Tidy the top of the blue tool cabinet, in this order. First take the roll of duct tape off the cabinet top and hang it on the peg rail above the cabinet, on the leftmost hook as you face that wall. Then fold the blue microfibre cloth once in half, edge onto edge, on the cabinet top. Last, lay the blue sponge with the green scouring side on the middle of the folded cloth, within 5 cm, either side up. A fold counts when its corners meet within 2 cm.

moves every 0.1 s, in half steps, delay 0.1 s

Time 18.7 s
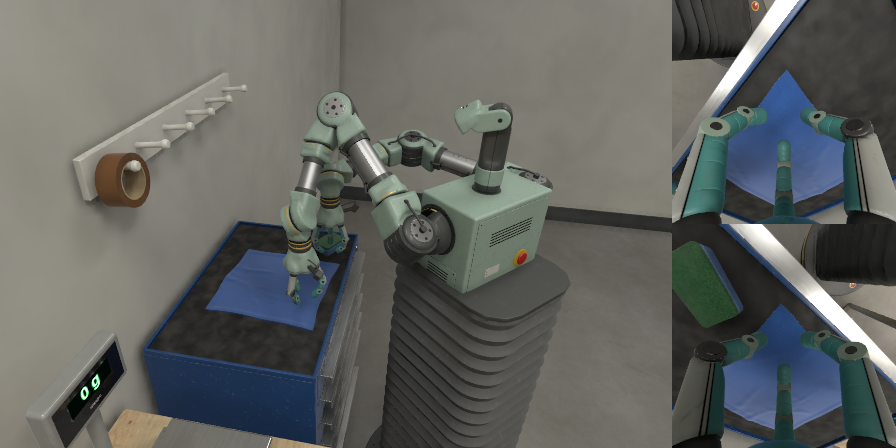C530 R494709569501600500500500400044t500470646i526515647m474515647e558636595 L479708509501600500452500412043t500530647i526485646m475485646e501594546

L504500501501502502500
hold
hold
hold
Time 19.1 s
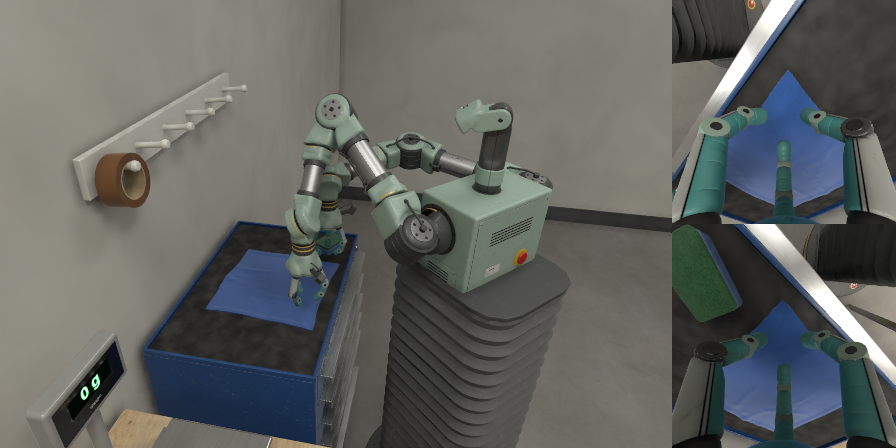C530 R494709569500600500501500400044t500470646i526515647m474515647e558636595 L479709509500600500451500413043t500530647i526485646m475485646e501594546

hold
hold
L504500499
L504500499
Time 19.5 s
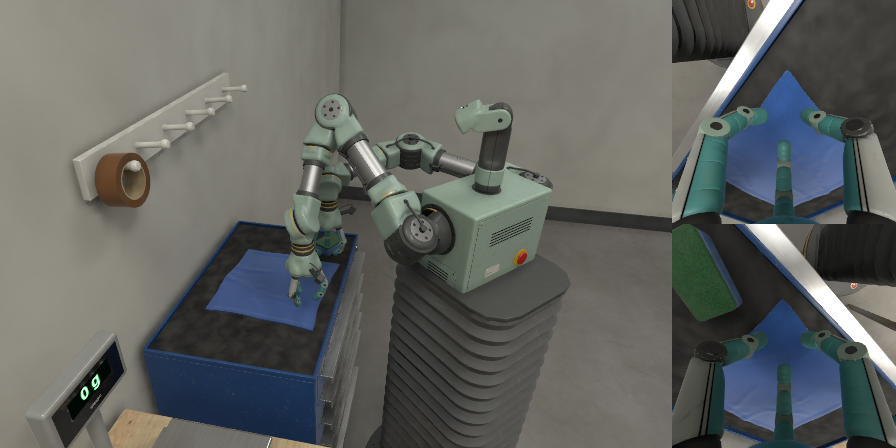C530 R494709569500600500501500400044t500470646i526515647m474515647e558636595 L479709509500600500451500413043t500530647i526485646m475485646e500594546

hold
hold
R501518498 L501518498
R501538496 L499540496
R498562494 L498562494
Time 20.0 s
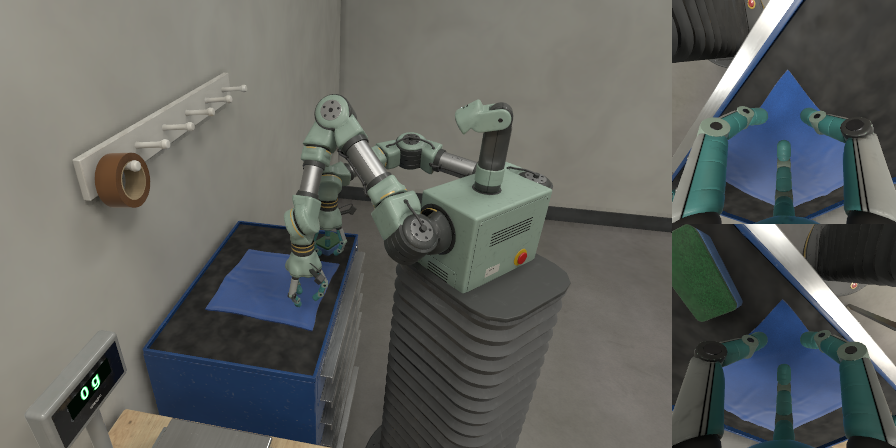C530 R494711569500600500501500400044t500470646i526515647m474515647e557638595 L479710509500600500451500413043t500530647i526485646m475485646e498597547

R497568497 L496568495
R499560498 L499560496
R501544498 L499546498
R504532499 L503532497e492552521
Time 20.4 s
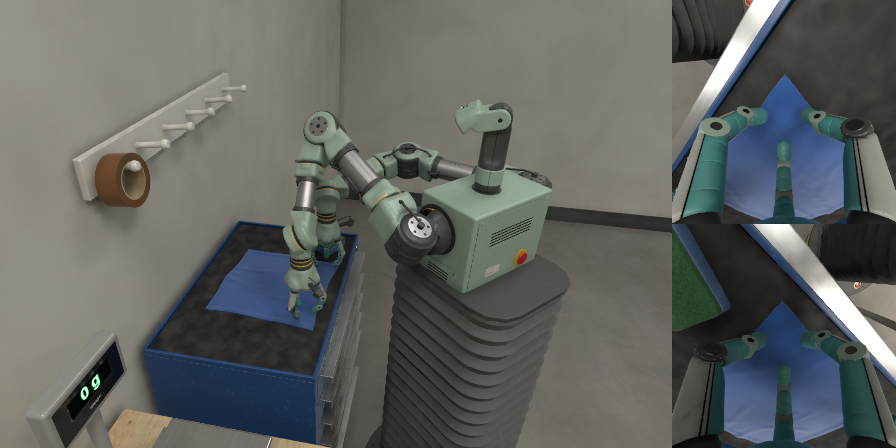C530 R493722568501600500501500400044t500470646i526515647m474515647e556646594 L477722509501600500451500413043t500530647i526485646m475485646e492610551

R506524498 L506526498e499548523
R506516498 Le504536520
L502506499
hold
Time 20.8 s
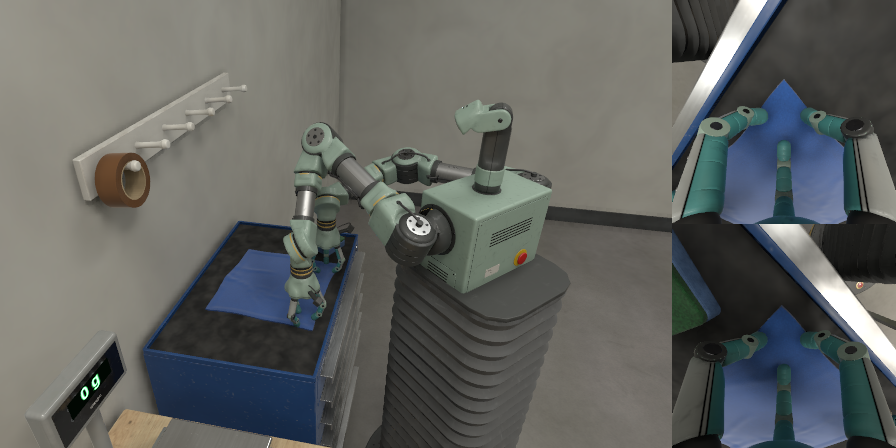C530 R493726568500600500501500400044t500470646i525515647m474515647e556648593 L478726509500600500451500413043t500530647i525485646m474485646e492616554

R504504499500500500500
Ri501500500 Li501500501m499499501
Rt500502500i497498499m504498499 Lt500498500i498501500m502501500
Rt500508498i489493496m511494496 Lt500491497i490506496m510506496e505512509
Rt500514495i482489492m519489492 L502502501t500485494i482510492m518510492
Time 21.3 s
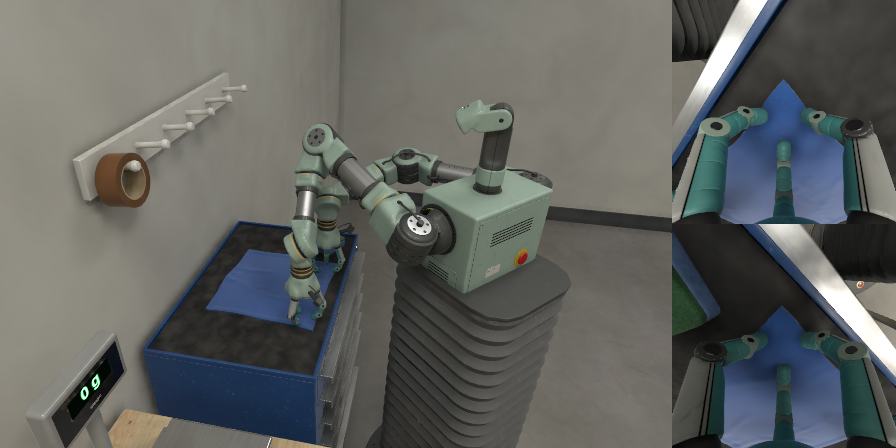C530 R493726568500600500501500400038t500472646i523513646m477514646e556648594 L477726509500600500451500413039t500528646i523486646m476486646e492616554

Rt500516494i481489491m520488491 Lt500484494i481511491m520512491
Rt500511496i487492494m514492494 Li487508494m514509494
Rt500503500i497498500m503498500 Lt500497500i497503500m504503500
Rt500498502i502502503m498502503 Lt500501502i502499503m499499502
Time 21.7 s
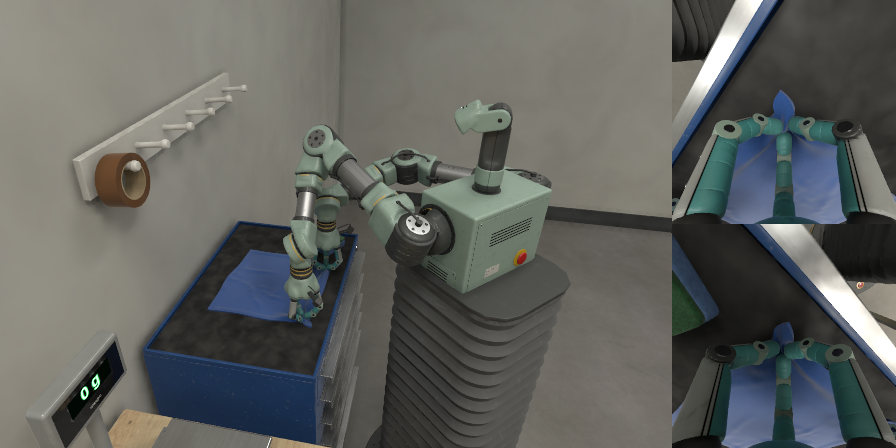C530 R493727568500600500501500400006t500486641i509504640m491504640e556648594 L477727509501600500451500413008t500514642i509495640m490495641e492617555

Rt500496504i503503504m496503504 Lt500503503i503497504m497498503
Rt500496503i504503503m496503503 Li504497503
Rt500495502i506504503m494504503 Lt500505502i506496503m495497503
Rt500493502i509505503m492505503 Lt500507503i508495504m492495504
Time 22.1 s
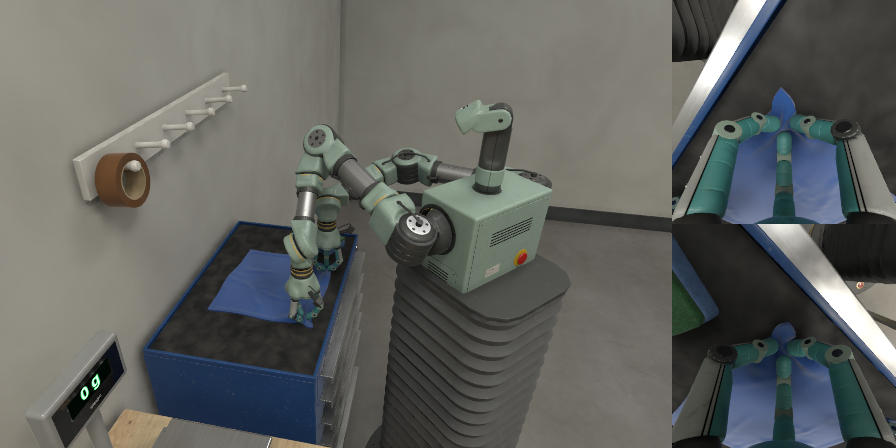C530 R493726568500600500501500400014t500483644i512507643m488507643e556648594 L478726509500600500451500413014t500517644i513493643m488493643e492617555

Rt500493502i509505503m491505503 Lt500507503i508496504m492495504
Rt500494503i508504503m492505503 Lt500506503i507496503m492495503
Rt500494503i507504503m492505503 Lt500505502i506496502m493496502
Rt500499502i502501502m497502502 Lt500502501i503498501m497498501
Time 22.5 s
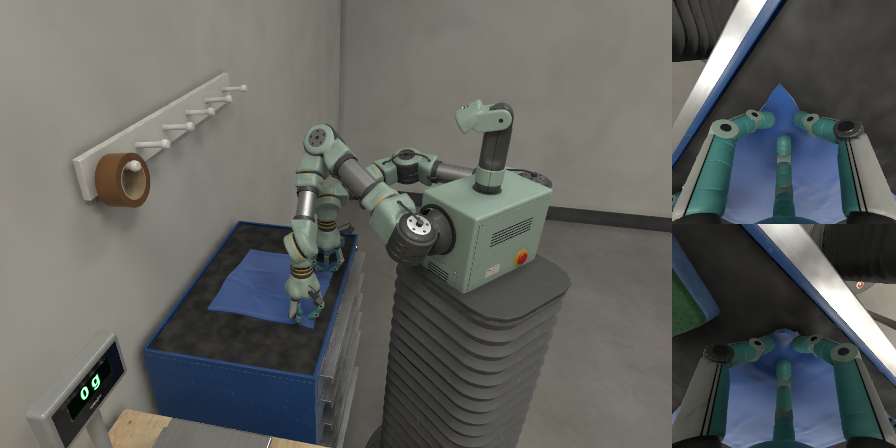C530 R493726568500600500501500400026t500479646i518511645m482510645e556648594 L478726509500600500451500413027t500522646i518489646m482489646e493617555

Rt500503499i496497499m504497499 Lt500495498i494504498m506504498
Rt500510496i487492494m514492494 L502502501t500489496i486508494m514508494
Rt500515493i481489489m520489489 Lt500484493i480512489m520512489
Rt500512495i485492492m515492492 Li485509492m515509492
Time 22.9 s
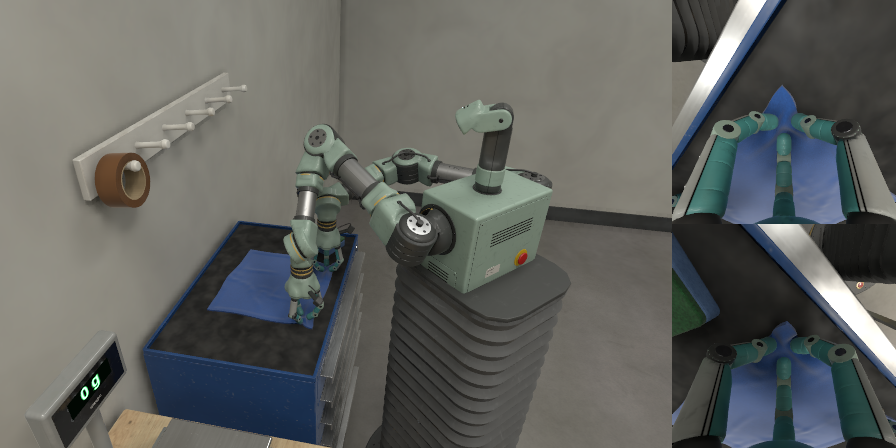C530 R493727568500600500501500400003t500489642i509504641m492503641e556648593 L477727509501600500451500413005t500513643i509496642m492496641e493617555

Rt500504499i494497498m506497498 Lt500495498i494504497m506503497
Rt500501500m506498498 Lm506503498
Rt500504499i490497495m510496495 Lt500492497i489505495m510505495
Rt500504499i491497496m509497496 L504498499t500491496i489506494m511506494
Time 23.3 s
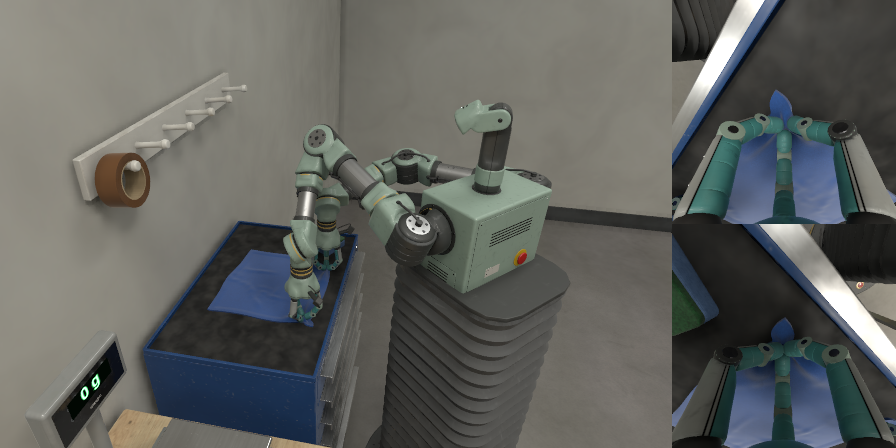C530 R493727568500600500501500400001t500492641i509502642m492502642e556648594 L478727509500600500451500413005t500513643i509496642m492496642e493617555

Rt500505498i488496494m512496494 Li488506493m511506493
Rt500505498i488495494m512495494 L504500501t500490496i487507493m512507493
Rt500506498i487495493m513495493
L504498501t500490495
Rt500506497i486495492m514495492 Lt500489495i486507492m513507492
R501498498t500507497m514494492 L502500501
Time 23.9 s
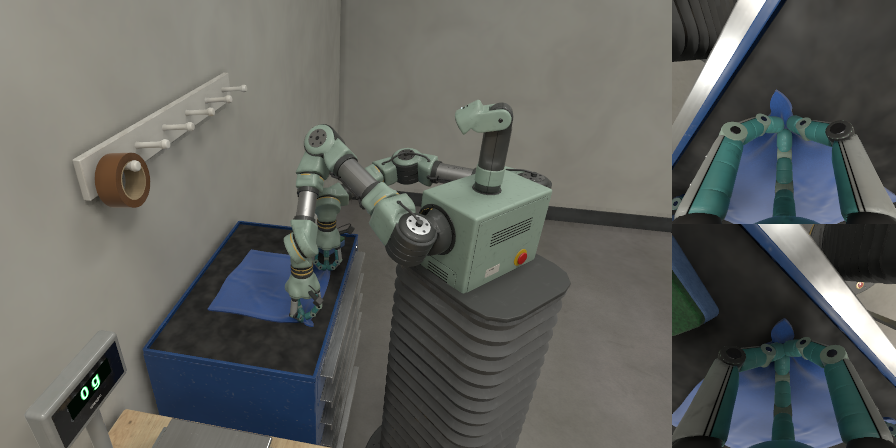C530 R493727568500600500501500400000t500493642i508502643m493502643e556648594 L478726509500600500451500413004t500512644i508496643m492496643e493617555

Ri486494492 L502500501
Lt500488494m513507492
Rt500507496i486494492m515494491 Li486508491
Ri486495492 L502500501m514507492
R504496499t500508496 L502496501
R504490499 L504490501i485508491
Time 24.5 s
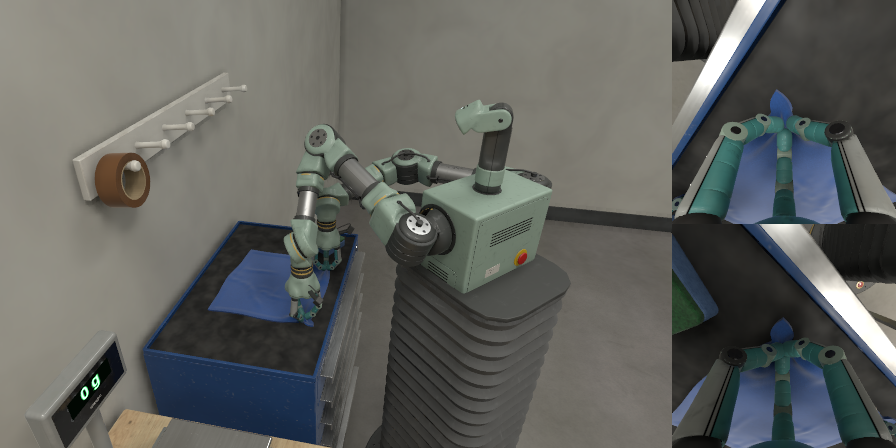C530 R493726568500600500501500400000t500494643i507502643m493502643e556648593 L478726509500600500451500413004t500512645i508496643m493496643e493617555

R504478499 L504478501m514507491
R504464499m514493491 L504464499
R504448499i486493492 L504448499t500487494
R504440499i486493491 L503440497i485508490
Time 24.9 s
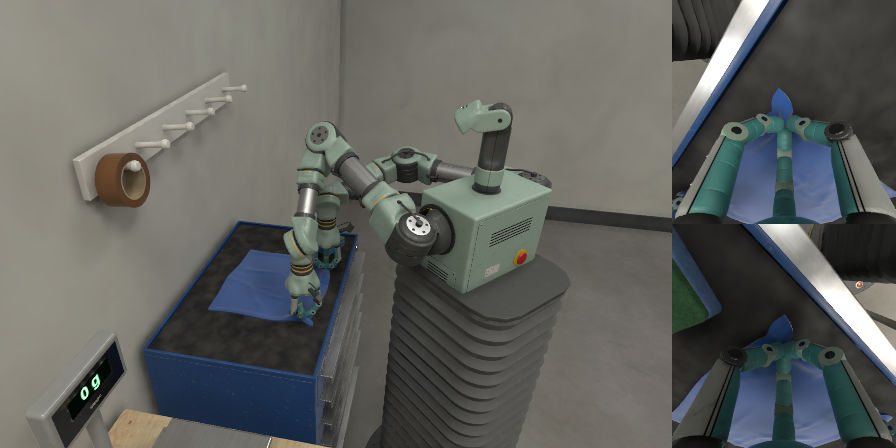C530 R493722568500600500501500400000t500493643i506503643m494503643e556645594 L478722510500600500451500413003t500512645i508496644m493497643e495612554

R504446501t500509495m514492490 L503446497
L503466497t500487493i485509490m514508491
R504486499 L504486499
Li484509490
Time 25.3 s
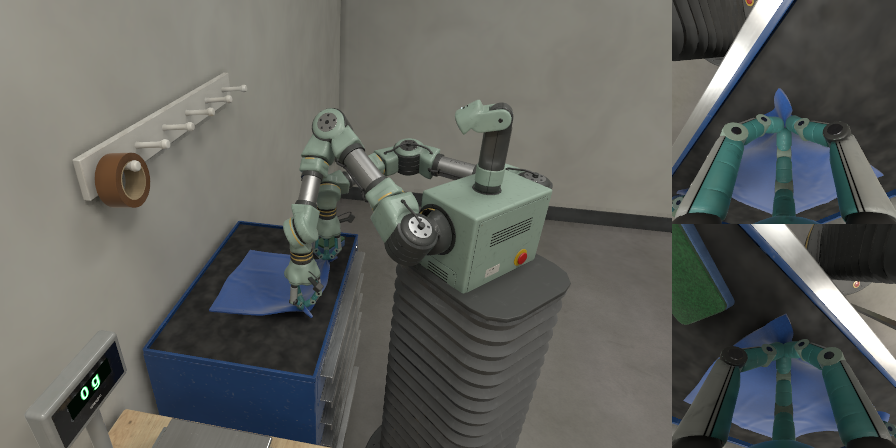C530 R493715568500600500501500400000t500493643i506503643m494503643e557640594 L478715509500600500451500413003t500511645i508496644m493496643e499605553

hold
hold
hold
Lm515508490
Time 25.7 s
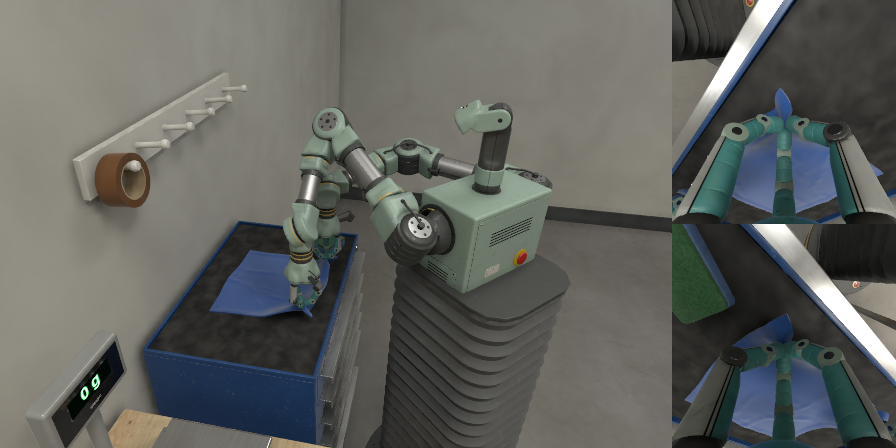C530 R493715568500600500501500400000t500493643i506503643m494503643e557640594 L478715510501600500451500413002t500511645i508496644m493496644e499605553

R504504501 L504506499
R504516501 L502524499
R504530501t500506497i489494493m511494493 L502540499e478544509
R502534499t500493501i503502499m498502499 L502548499e476552511
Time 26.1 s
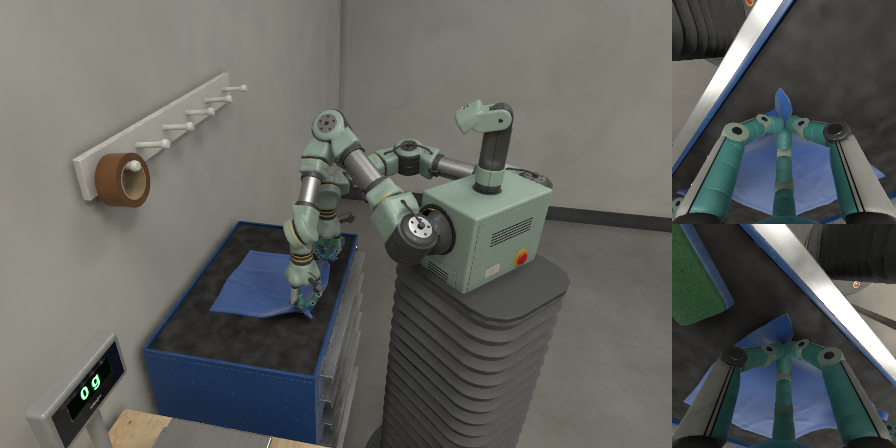C530 R493718568500600500501500400000t500493643i506503643m494503643e556642594 L478718510501600500451500413002t500511645i508496644m493497644e497609554

R502528499t500480503i518511503m482511503 L504538499
Rt500478503i523514503m477514503
Rt500479502
Rm488507501 L504498499
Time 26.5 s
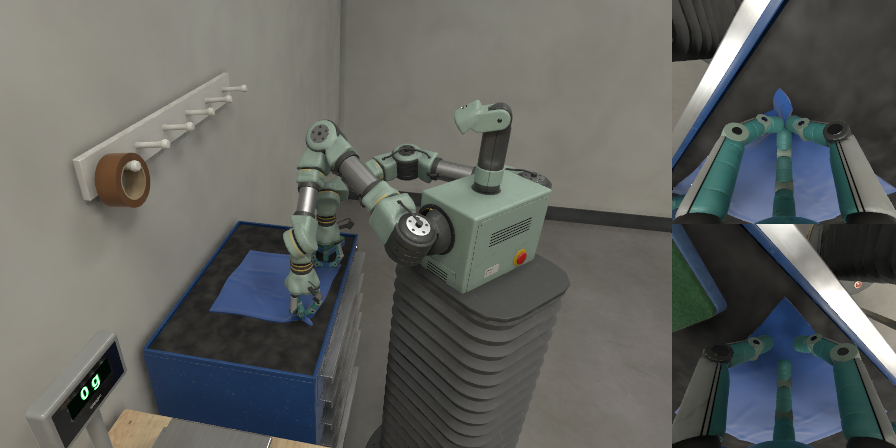C530 R493722568500600500501500400041t500472646i525514646m476514646e556645594 L478724510501600500451500413002t500511645i508496644m493496644e494614555

hold
R504498499
hold
hold
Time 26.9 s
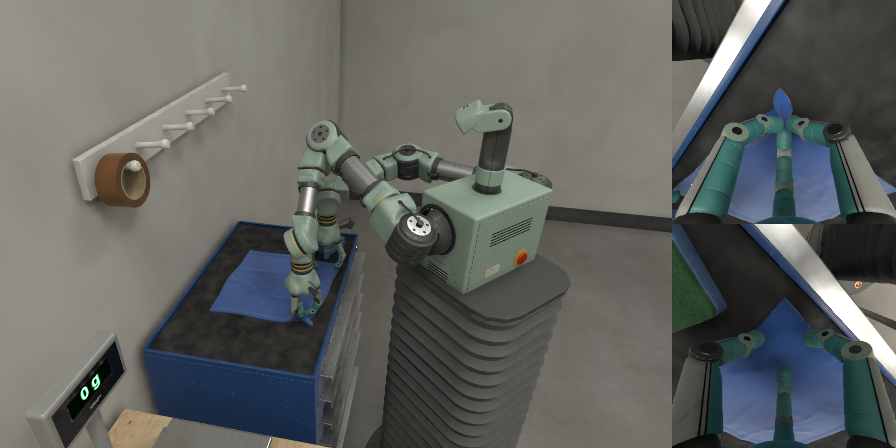C530 R493722568500600500501500400052t500466646i529517646m471517646e556645594 L478724510501600500451500413002t500511645i508496644m493496644e494614555

L504490499t500490494i487507491m511506492
L504482499t500503499i501500498m498499499
Lt500517501i516491502m483490502
Lt500522501i521487502m478487503
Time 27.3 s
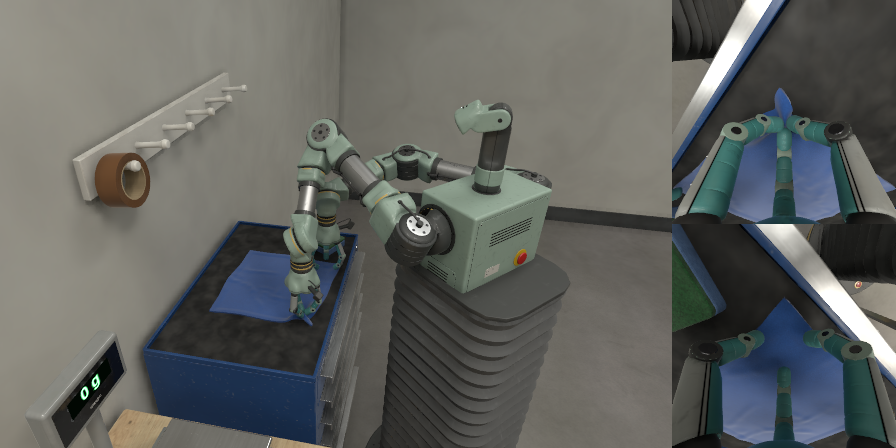C530 R493722568500600500501500400052t500466646i529517646m471517646e556645594 L478722510500600500451500413018t500520645i514492644m487493644e495612555

Lt500520502i522487503m479487504
Lt500510501i512493502m488493502
Lt500503500i505497500
hold
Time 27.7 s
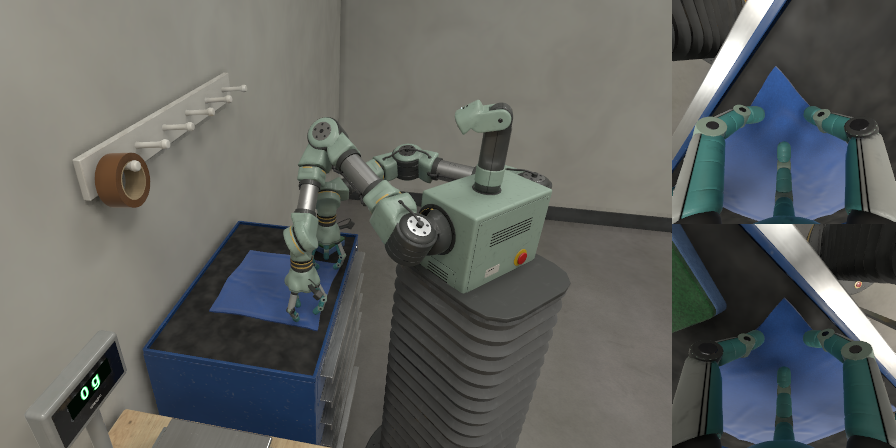C530 R493722568500600500501500400052t500466646i529517646m471517646e556645594 L478722510500600500451500413052t500534647i530483647m471483647e495612554

hold
R505500496 L510500497500496500500
R505504494500498500500 L514504498500492500500
R504510493 L514510498500490500500i499500500
R502516493 L510516499500492500500
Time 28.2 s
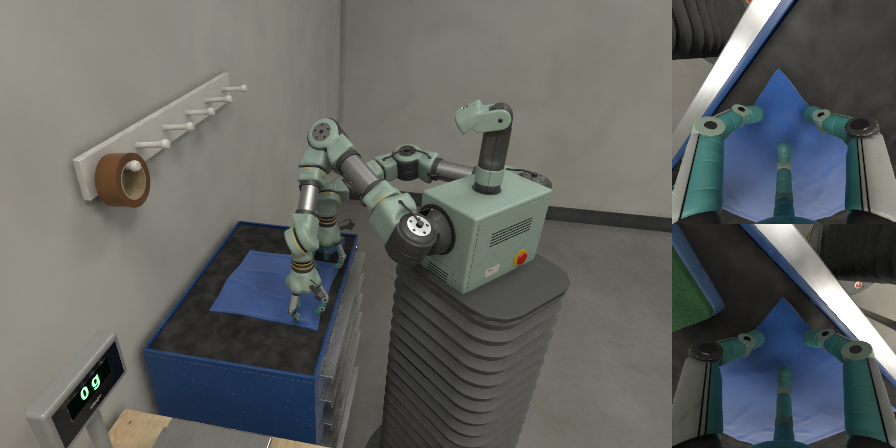C530 R493723567500600500502500400052t500466646i529517646m471517646e556646593 L479723509501600500454500411053t500534646i530483646m471483647e495613555

R503520495 L506520498
R503520497 L504520499
R504512499 L504512499
L504504499
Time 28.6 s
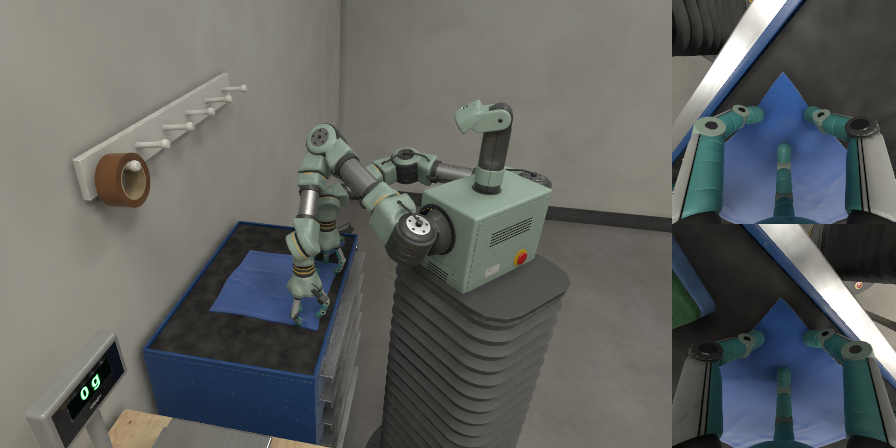C530 R493726567500600500502500400051t500466646i529517646m471517646e556648593 L479726510501600500456500410052t500534646i529483646m471483646e494617556

hold
Rt500500501m500500501 Li501500501
Rt500503501i498499501m503499501 Lt500497500i498502500m503501500
Rt500505499i493496498m507496498 Lt500495499i494504499m507504498
Rt500512496i485491495m515491495 Lt500489497i486509495m515509495e507514510
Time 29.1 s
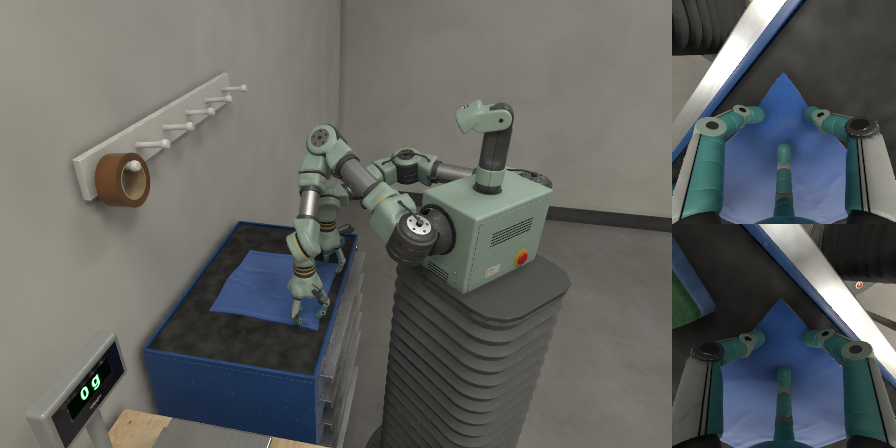C530 R493726567500600500502500400045t500469646i526515646m474515646e555648593 L479726510500600500456500410045t500531646i526485646m474485646e494617556

R504504499t500517494i479488491m521488491 L504502499t500484494i479512491m521512491
Rt500512497i486492495m514491495 Lt500486496i483510493
Rt500504500i495497499m505497499 Lt500493499i493504498m508505498
Rt500499502i503501503m497501503 Lt500500502i502499503m499499503
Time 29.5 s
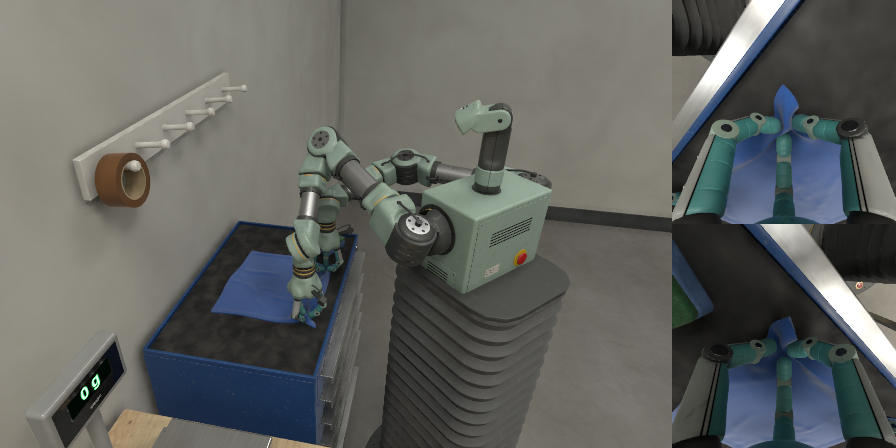C530 R493727567500600500502500400012t500482642i510506640m489506640e555648593 L479727510501600500456500410011t500517642i510494640m490494639e495619557

Rt500497502i504502504m496503504 Lt500503502i504498503m497498503
Rt500495503i507504504m493504504 Lt500505503i507496504m493496504
R504498499t500492503i510506504m490506504 L502498501t500508503i510494504m489494504
Rt500491503i510506503m490506503 L502498501t500508503i510494504m489494504
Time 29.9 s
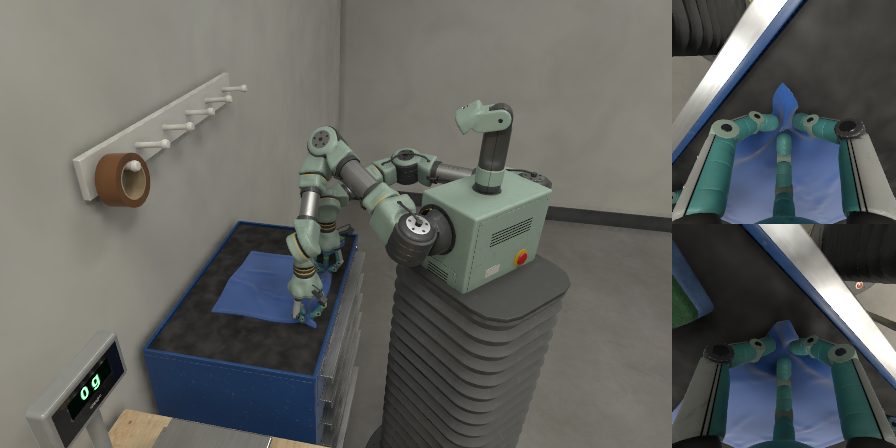C530 R493726567500600500502500400023t500479645i516509644m484509644e556648593 L479726509501600500456500410023t500521645i516491644m484491644e495619557

Rt500492503i510506503m491505503 Lt500508502i509494503m490494503
Rt500492502i509505502m492505502 Lt500507502i508495503m492495503
Rt500493502i508504502m492504502 Li507496502m493496502
Rt500493502i507503502m493504502 Lm494496502
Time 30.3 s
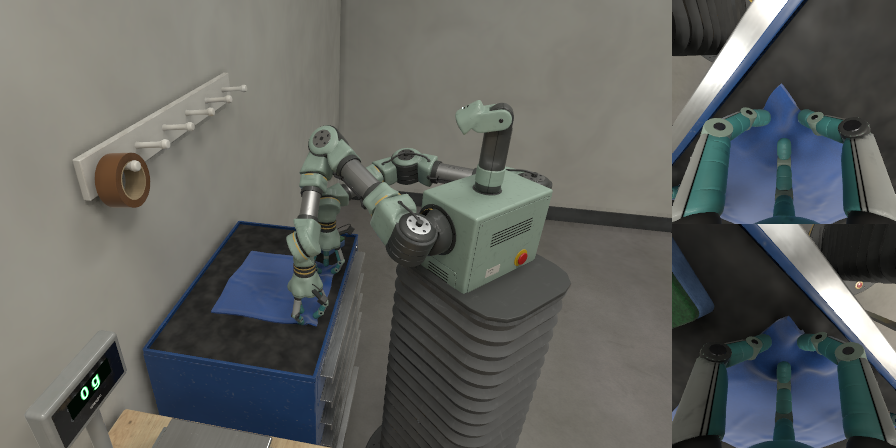C530 R493726567500600500502500400036t500474646i523514646m478513646e555648593 L479726510501600500456500410039t500529647i523486646m477487646e495619557

Rt500501500i499499500m501500500 Lt500497500i498501500m502501500
R504502499t500508497i490494496m510494496 Lt500489496i489507496m511506496
Rt500515494i483489492m517490492 L502502501t500483494i481511492m518511492
Rt500515494i482489491m518490491 Lt500484493i480512490m519511490
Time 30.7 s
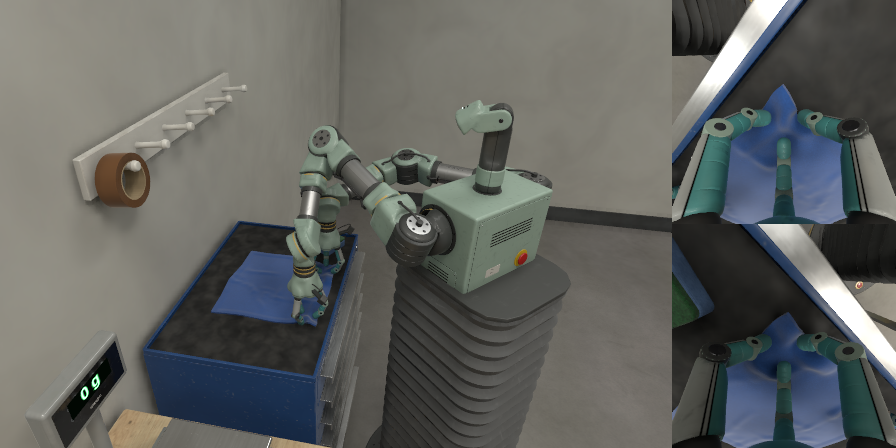C530 R493726567500600500502500400021t500480644i516509643m485508643e555648593 L479726510501600500456500410021t500520644i516491643m485491643e495619557

Ri488493494m512493494 Lt500490496i487507494m512507494
Rt500503501i496499500m504498500 Lt500497500i496502500m504502500
Rt500504499i494497498m506497498 Lt500496500i494503499m506502499
Rt500505499i493497498 Li494503498
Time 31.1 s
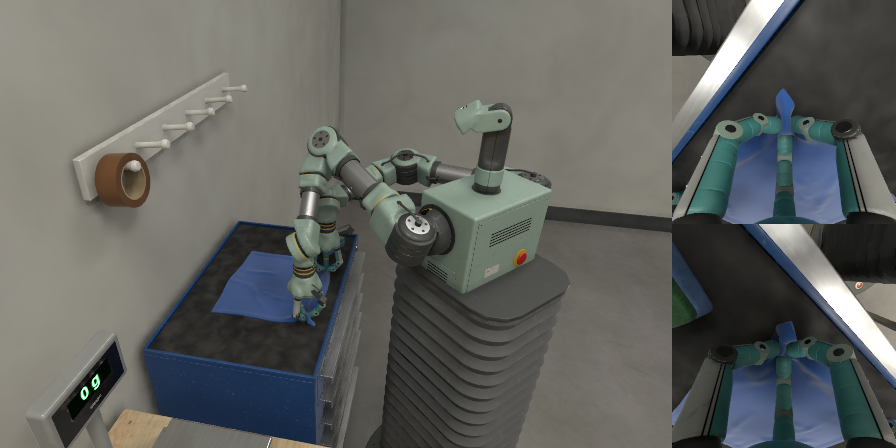C530 R493727566500600500502500400007t500487642i510505641m491505641e556648593 L479727510501600500456500410009t500515643i510495642m490495642e495619558

R503498497t500507497i491495496m508495496 Lt500493498i491505496m510504496
Rt500508497i490495495m510495495 L504498501t500491496i489506494m512506494
Rt500508497i489494495m511494495 Lt500490496i488506494
Rt500509496i489494494m511494494 Lt500490495i487507493m513506493
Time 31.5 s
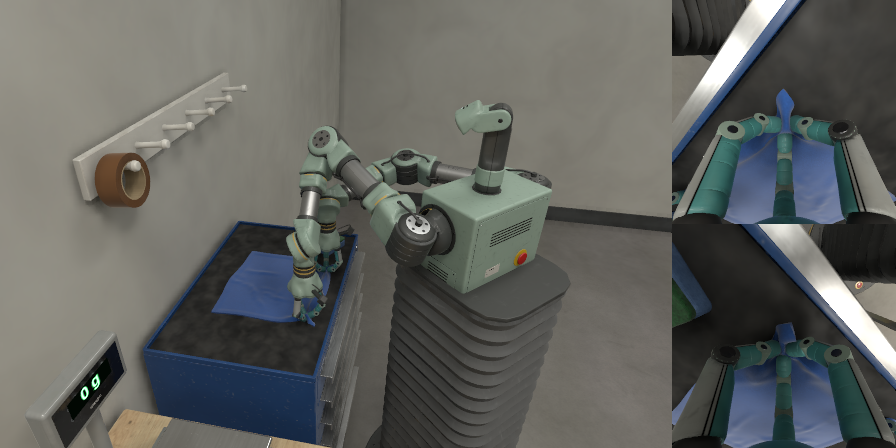C530 R493727566500600500502500400006t500488643i510505642m491505642e555648592 L479727510501600500456500410007t500514644i509495642m490496643e496619558

R503498497i488494494 L504498501
Rt500510496i488494493m512494493 Lt500489495
L502498501m513507492
Rm512493493
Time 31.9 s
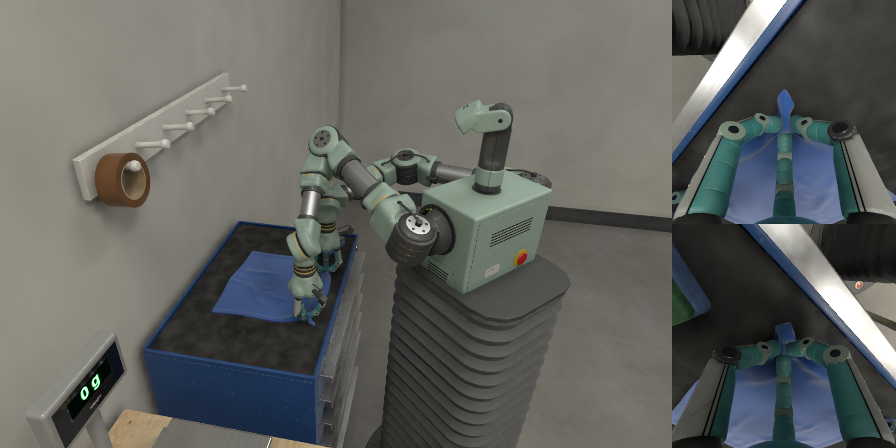C530 R493727566500600500502500400006t500488643i510505643m491505643e555648592 L480726510501600500456500410007t500513644i509495643m490496643e496619558

R503498497t500510495i487493492m513493492 Li487507492m514507492
hold
L504498501
Li486507492
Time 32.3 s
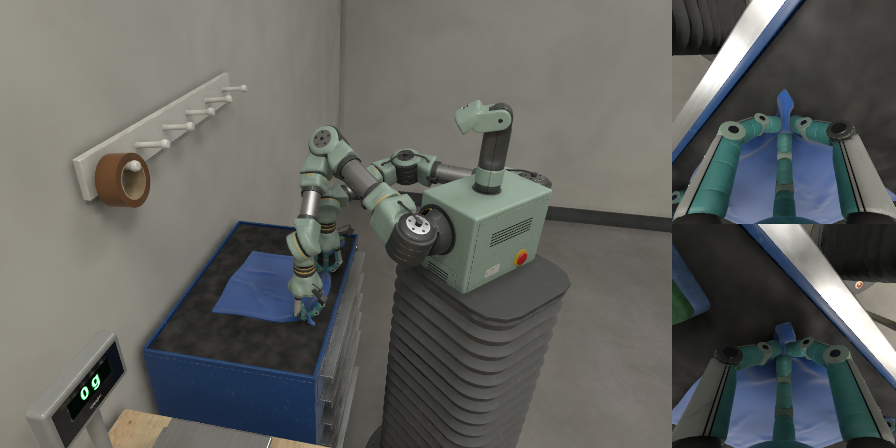C530 R493726566500600500502500400005t500489644i510505643m492505643e555648592 L479726510501600500456500410007t500513644i509495643m491496643e496619558

hold
R504494499 L502496499
R504488499 L502488499t500489495
R504476499 L502476499
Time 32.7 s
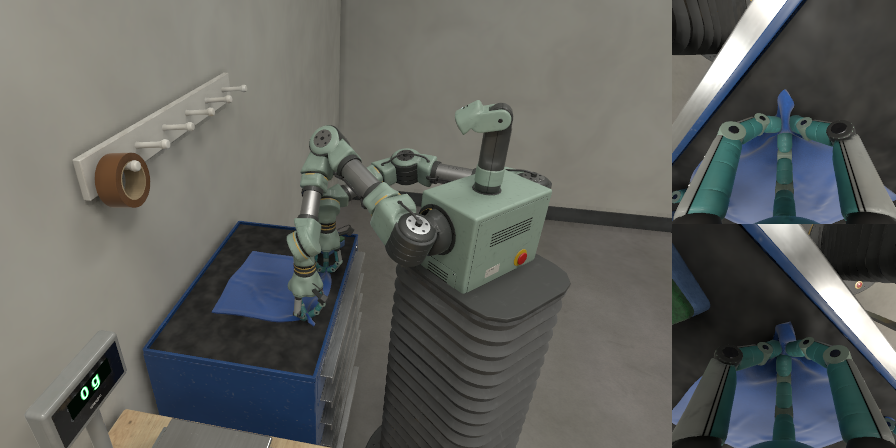C530 R493726566500600500502500400005t500489644i510505643m492505643e555648592 L479726511501600500456500410007t500513644i509495643m491496643e496618558

R502464499 L504462499t500488494e512460492
R502450499 L506450498i486508491m515508491e517448487
R504442499 L504442499e523438485
R504448499 L503448497e523448487
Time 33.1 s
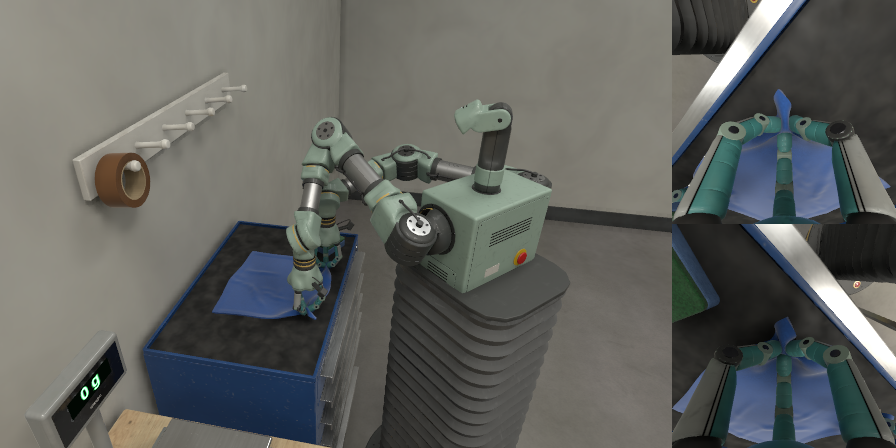C530 R492719566500600500502500400005t500489644i510505643m492505643e556643593 L479719511501600500456500410006t500513644i509495643m491495644e499610556

Le515470494
R504486499 L504486499
hold
L502498499
